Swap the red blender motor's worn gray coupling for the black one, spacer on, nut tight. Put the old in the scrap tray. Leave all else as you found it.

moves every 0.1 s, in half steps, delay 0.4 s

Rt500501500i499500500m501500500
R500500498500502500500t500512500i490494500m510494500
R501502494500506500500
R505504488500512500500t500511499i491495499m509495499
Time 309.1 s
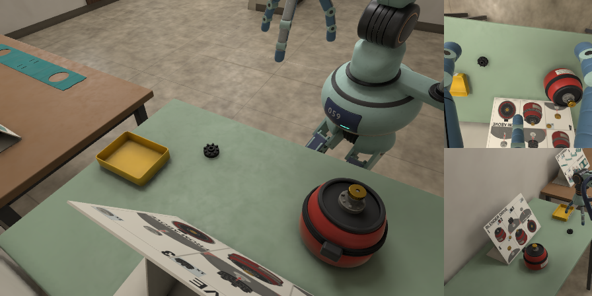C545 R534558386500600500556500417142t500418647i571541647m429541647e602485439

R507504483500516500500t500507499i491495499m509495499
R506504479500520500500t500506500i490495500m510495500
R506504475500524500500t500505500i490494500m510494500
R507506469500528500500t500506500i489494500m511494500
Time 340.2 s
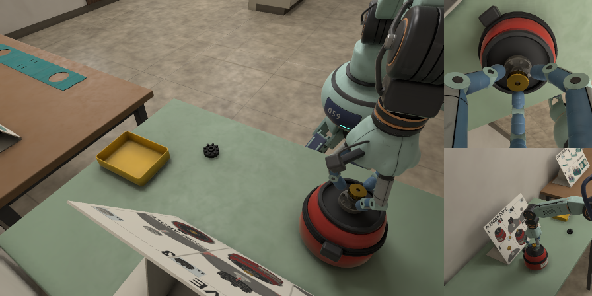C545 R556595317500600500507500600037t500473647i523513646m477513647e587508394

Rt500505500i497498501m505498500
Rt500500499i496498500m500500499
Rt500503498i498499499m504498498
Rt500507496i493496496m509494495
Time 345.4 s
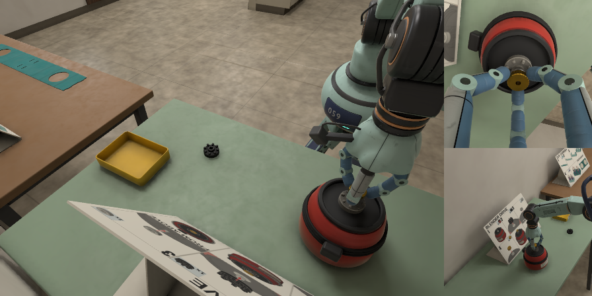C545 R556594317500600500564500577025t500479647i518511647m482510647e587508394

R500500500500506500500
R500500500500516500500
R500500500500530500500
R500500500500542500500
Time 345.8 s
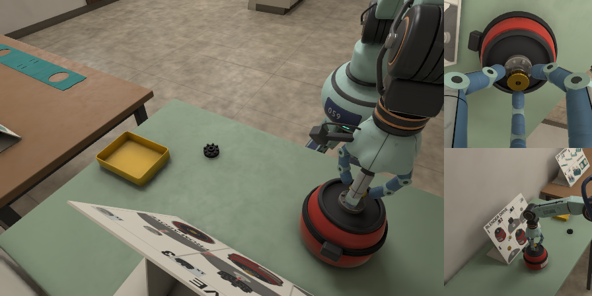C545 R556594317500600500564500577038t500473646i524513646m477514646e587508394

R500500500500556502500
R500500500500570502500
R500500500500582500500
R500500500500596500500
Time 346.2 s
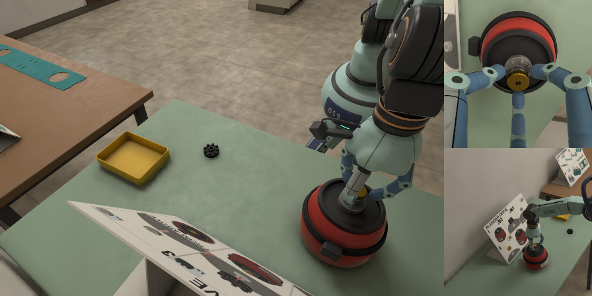C545 R556594317501600500576500565037t500473646i523513646m477514647e587508394

R500500500500602500500
R500500500500606500500
R500500500500606500500
R500500500500606500500
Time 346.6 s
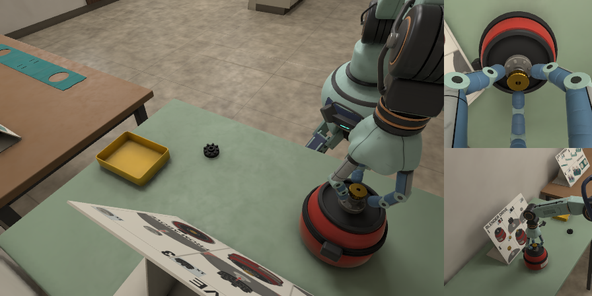C545 R556594317500600500599500513037t500473646i523513646m477514647e587508394

R500500500500606500500
R500500500500606500500
R500500500500608500500
R500500500500606500500
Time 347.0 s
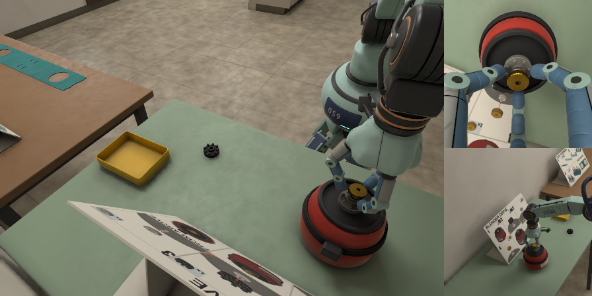C545 R556594317500600500578500438037t500473646i523513646m477514647e587508394

R500500500500606500500
R500500500500606500500
R500500500498606500500
R500500500498606500500
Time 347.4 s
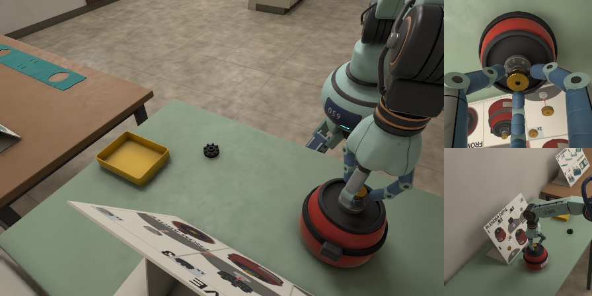C545 R556594317500600500509500400037t500473646i523513646m477514647e587508394

R500500502500606500500
R500500502500606500500
R500500500500608500500
R500500500500606500500
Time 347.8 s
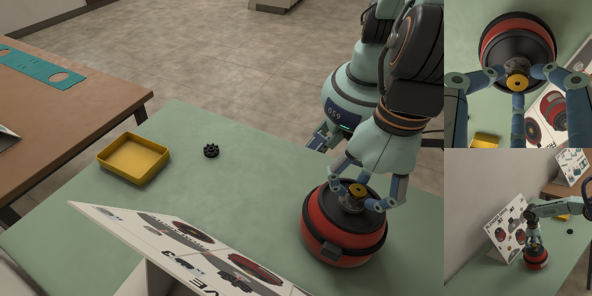C545 R556594317500600500427500431037t500473646i523513646m477514647e587508394

R500500500500604500500
R500500500500606500500
R500500500500606500500
R500500500500608500500
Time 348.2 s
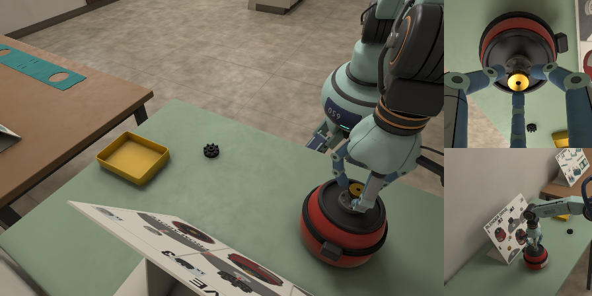C545 R556594317500600500400500495037t500473646i523513646m477514647e587508394

R500500500500600500500
R500500500500588500500
R500500500500576500500
R500500498500564500500
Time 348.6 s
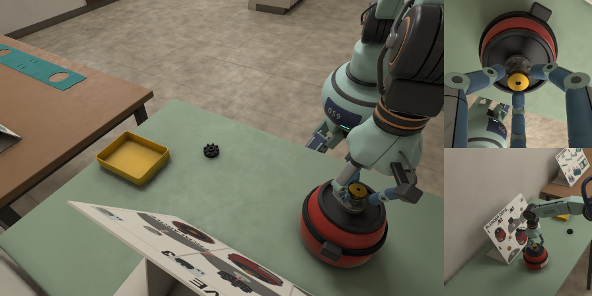C545 R556594317500600500428500569037t500473646i523513646m477514647e587508394

R500500498500550502500
R500500500500536502500
R500500500500522500500
hold
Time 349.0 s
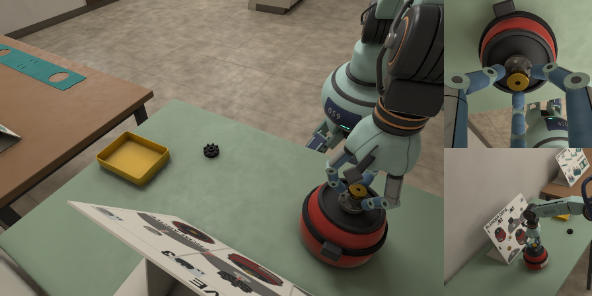C545 R556594317501600500483500599037t500473646i523513646m477514647e587508394

hold
hold
Rt500505500i496498500m504497500
hold
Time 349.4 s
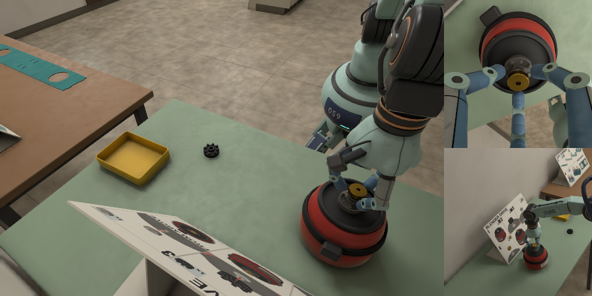C545 R556594317500600500507500600037t500473646i523513646m477514647e587508394

Rt500505500m504497500
Rt500505500i496498500m504497500
Rt500505500i496498500m504497500
Rt500505500m505497500
Rt500501500i499500500m502499499
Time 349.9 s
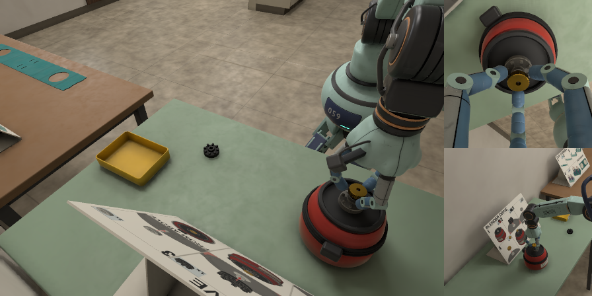C545 R556594317500600500507500600030t500477646i521511646m480512647e587508394

Rt500504497i494497497m507496496
Rt500509496i489494495m512493494
Rt500511495i486492493m515492492
R500500500500494500500i487493494m514492493
R500500500500484500500
R500500500500470500500
R500500500500456500500i488492494
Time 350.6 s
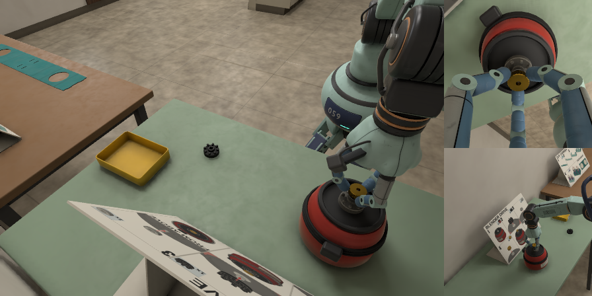C545 R556594317500600500507500600023t500481646i517510646m483510647e587508394

R500500500500442500500
R500498500500430500500
R500498500500418500500
R500500500500406500500
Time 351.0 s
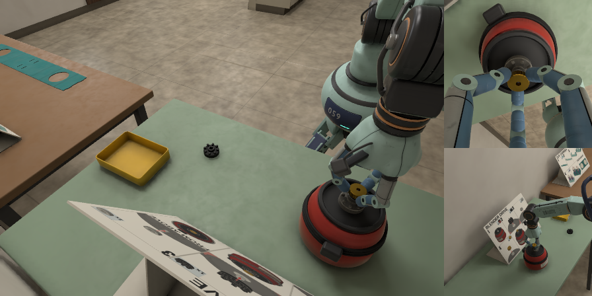C545 R556594317500600500495500600022t500482646i517510646m483509646e587508394

R500500500500396500500
R498500500500394500500
R498500500500394500500
R500500500500394500500
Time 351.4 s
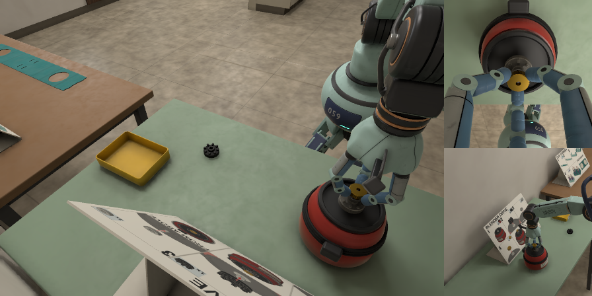C545 R556594317500600500446500584022t500481646i517510646m483509646e587508394

R500498500500394500500
R500498500500394498500
R498500500500392500500
R500500500500394500500
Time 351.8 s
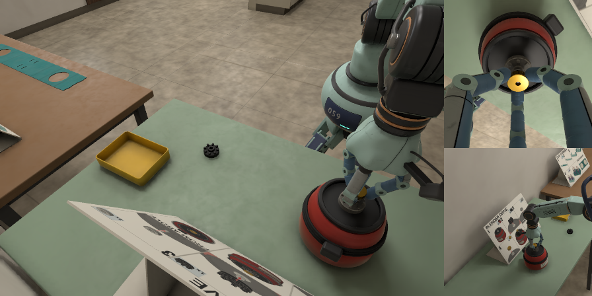C545 R556594317500600500402500520022t500481646i517509646m483509646e587508394

R500498500500396500500
R500500500500394500500
R500500500500394500500
R500498500500392500500
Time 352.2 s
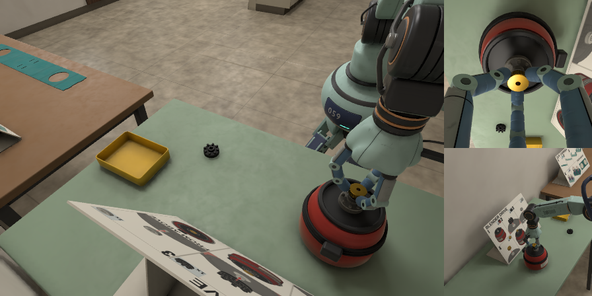C545 R556594317500600500418500442022t500481646i517509646m483509646e587508394

R500498500500394500500
R500498500500394500500
R500498500500392500500
R500500500500394500500
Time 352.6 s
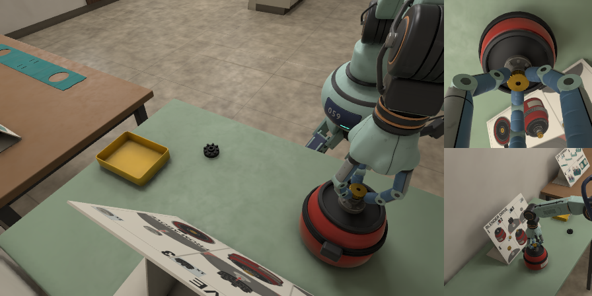C545 R556594317500600500485500401022t500481646i517509646m483509646e587508395

R500500500500394502500
R500498500500394502500
R500498500500396500500
R500498500500394500500
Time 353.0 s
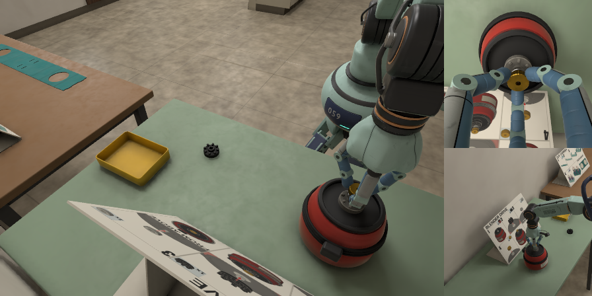C545 R556594317500600500561500421022t500481646i517509646m483509646e587508394

R500498500500400500500
R500498500500410500500i489492494m514494493
R500498500500426500500
R500498500500438500500
